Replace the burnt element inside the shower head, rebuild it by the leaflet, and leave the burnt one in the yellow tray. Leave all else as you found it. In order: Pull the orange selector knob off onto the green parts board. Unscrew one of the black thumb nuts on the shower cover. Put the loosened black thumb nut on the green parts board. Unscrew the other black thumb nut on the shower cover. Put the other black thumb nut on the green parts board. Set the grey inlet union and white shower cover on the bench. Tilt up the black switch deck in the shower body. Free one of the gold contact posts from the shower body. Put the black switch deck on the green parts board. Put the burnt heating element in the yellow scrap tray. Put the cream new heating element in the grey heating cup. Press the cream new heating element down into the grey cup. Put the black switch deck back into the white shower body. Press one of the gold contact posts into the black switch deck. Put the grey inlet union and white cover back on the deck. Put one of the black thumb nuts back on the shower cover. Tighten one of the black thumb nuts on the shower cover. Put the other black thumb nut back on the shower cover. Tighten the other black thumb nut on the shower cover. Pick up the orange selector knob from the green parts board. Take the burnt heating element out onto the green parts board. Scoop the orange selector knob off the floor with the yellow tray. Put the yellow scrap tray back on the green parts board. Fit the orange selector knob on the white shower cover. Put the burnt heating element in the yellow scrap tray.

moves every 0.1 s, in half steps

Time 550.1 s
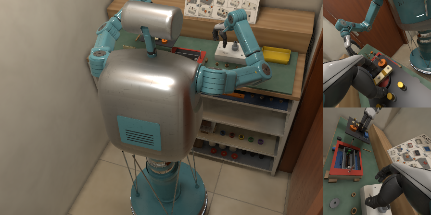C548 R552756587500600499456501590060t515509624i521584626m504584625e583743507 L472754613497600496414500552047t515485624i522422626m504424625e411723579

L460498523500494500500
L464500526
L464506526500496500500
L466514522501496502500
L468524517501496502500i498519496m501509498e481502498
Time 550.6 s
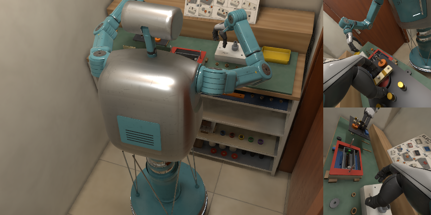C548 R552756587500600499456501590060t515509624i521584626m504584625e583743507 L462756620497600495412500548047t515485624i522422626m504424625e407723579

L475530512
L480534509500498500500
L492540506
L497544504
L500548500
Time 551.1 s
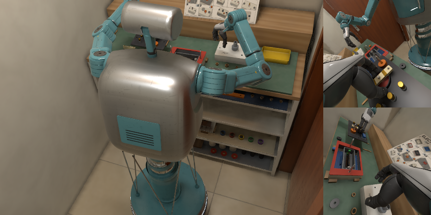C548 R552756587500600499456501590060t515509624i521584626m504584625e583743507 L458766622497600495412500547047t515485624i521422626m504424625e405726578

L500548500
L500546500
L502542499
L500536500
L499526498
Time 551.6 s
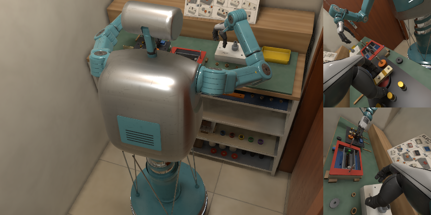C548 R552756587500600499456501590060t515509624i521584626m504584625e583743507 L458777622497600495412500547047t516485624i521422626m504424626e406731577

L499512498
L500502500
hold
hold
Lt501473494m501510497
hold
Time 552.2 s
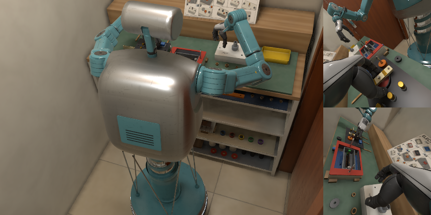C548 R552756587500600499456501590060t515509624i521584626m504584625e583743507 L458779622497600495412500547047t515485624i521422626m504424626e406732577

hold
L500502500
L500508500
L502514499
L504516498
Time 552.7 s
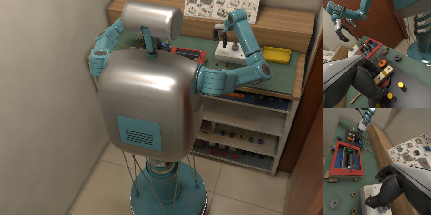C548 R552756587500600499456501590060t515509624i521584626m504584625e583743507 L458781622497600496412500547047t515485624i521422626m504424625e407733577

L504518498
L502520499
L502516499
L502512499
hold
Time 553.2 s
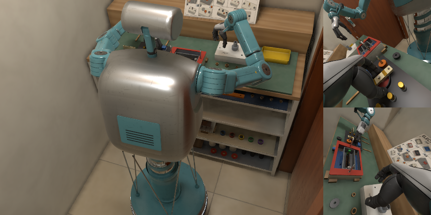C548 R552756587500600499456501590060t515509624i521584626m504584625e583743507 L459786621497600495412500547047t515485624i521422626m504424625e408735576

hold
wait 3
L498500501
L498502501
L500504500
L500506500
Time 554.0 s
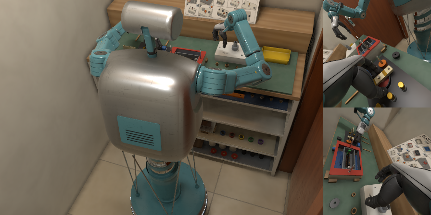C548 R552756587500600499456501590060t515509624i521584626m504584625e583743507 L459787622497600495412500547047t515485624i521422626m504424625e408735576

L500506500
L500506500
L500506500
L499506498
L500506500
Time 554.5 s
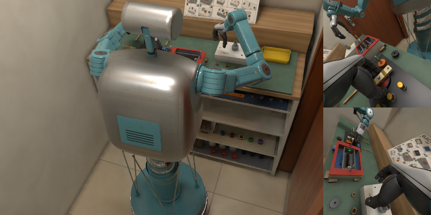C548 R552756587500600499456501590060t515509624i521584626m504584625e583743507 L459789621497600495412500547047t515485624i521422626m504424625e409736576

L500506500
L502506499
L502506499
L500498500
hold
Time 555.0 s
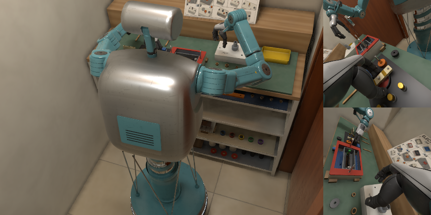C548 R552756587500600499456501590060t515509624i521584626m504584625e583743507 L459789622497600495412500547047t515485624i521422625m504425625e409736576

hold
hold
hold
hold
L500500500
hold
hold
L500502500
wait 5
L500498500
hold
hold
hold
L500500500t501483498i500511499m500505499
Lt500497500i500502500m500501500
Lt500501500i500499500m500499500
Lt500501500i500499500m500498500
Lt500501500i500498500m500498500
Lt500502500i500498500m500497500
Lt500503500i500497500m500497500
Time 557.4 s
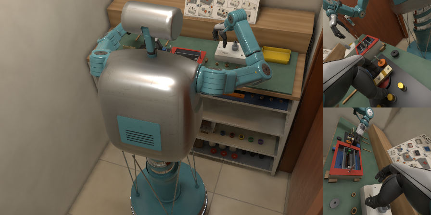C548 R552756587500600499456501590060t515509624i521584626m504584625e583743507 L459789622497600495412500547053t515488625i521419626m504422625e409736576

hold
Lt500501500i499500500m500498500
Lt500499500i500501500
Lt500498500
Lt500498500
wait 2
Lt500499500
L500496500
L500490500
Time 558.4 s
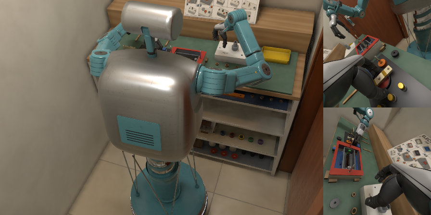C548 R552756587500600499456501590060t515509624i521584626m504584625e583743507 L459789622497600496412500547055t515488625i521419626m504419625e409736576

L500486500
L500486500
L500484500
L500484500
L500486500
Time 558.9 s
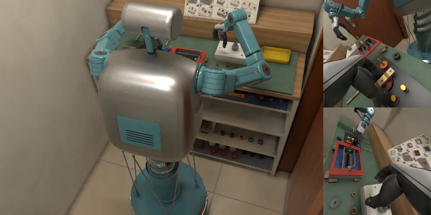C548 R552756587500600499456501590060t515509624i521584626m504584625e583743507 L459785621497600496412500547054t515488625i521419626m504419625e408735576

L500486500
L500486500
L500486500
L500490500
L500494500
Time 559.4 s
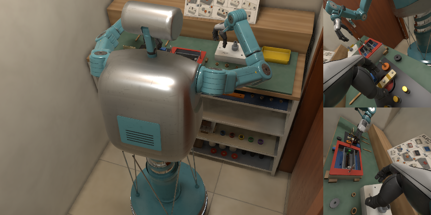C548 R552756587500600499456501590060t515509624i521584626m504584625e583743507 L459782621497600496412500547054t515488625i521419626m504419625e407734577

hold
hold
hold
R496500500500504500500t500505500i500497500m500495500 L495480503t500496500i500504500m500505500
R488498499500506500500t500511500i500491500m500490500 L489456505t500490500i500510500m500510500
R484498499500510500500t500512500i500489500m500488500 L486434507t500488500i500512500m500511500
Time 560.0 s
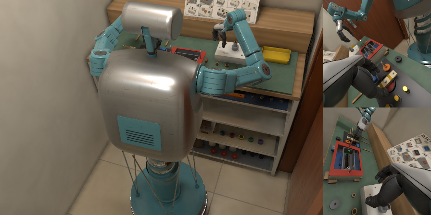C548 R551756587500600499458501591053t515513625i521582626m504580626e583744507 L458777622497600496412500547047t515485625i521422626m504423625e406732577

R480498500500512500500t500511500i500489500m500489500 L482428509500498500500t500494499i500504499m500502499
R478500499500514500500t500503500m500495500 L479446508500488500500t500500499i500502500m500501500
R475498499500514500500t500503500i500495500m500497500 L477472507502478499500t500498500i500502500m500502500
R475498499500514500500i500497499 L478490504502472499500t501492499i500508499m500504500
R476498500502514499500t501509498i500492498m500496499 L478492506502468499500t500500501i500502500m500501500
